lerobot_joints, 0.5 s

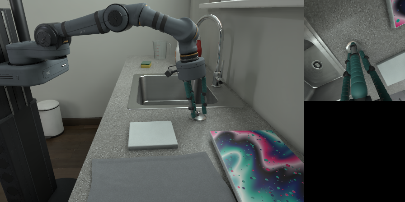R joints 11 -5 69 40 -19 70 -48, 782 -84 938, 19 -2 -98, 39 -92 10, 37. Torso joints 826. Base. Camera 713 -845 1300, -13 91 -39, 99 13 -2
{"j1.pos": 10.6, "j2.pos": -5.1, "j3.pos": 69.2, "j4.pos": 40.4, "j5.pos": -19.4, "j6.pos": 69.5, "j7.pos": -47.8, "grip.pos": 29, "t1.pos": 826.3, "forward.pos": 0.0, "left.pos": 0.0, "turn_left.pos": 0.0}

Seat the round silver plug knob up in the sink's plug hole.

{"j1.pos": 10.5, "j2.pos": -5.1, "j3.pos": 69.5, "j4.pos": 40.2, "j5.pos": -19.4, "j6.pos": 69.4, "j7.pos": -47.7, "grip.pos": 0, "t1.pos": 826.3, "forward.pos": 0.0, "left.pos": 0.0, "turn_left.pos": 0.0}
